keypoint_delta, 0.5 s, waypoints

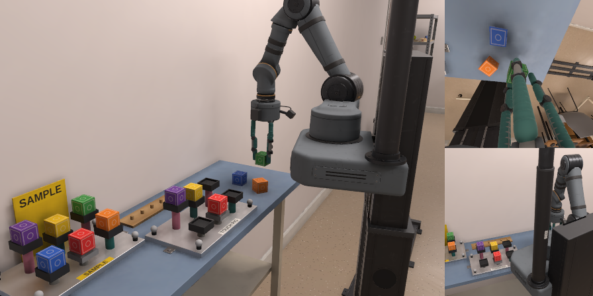R 149 448 1374, 1 100 1, -40 0 92, 47. Base. Camera 543, 0 29 96, 100 0 0

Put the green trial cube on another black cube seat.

R398454381512499506509501495 B500500500
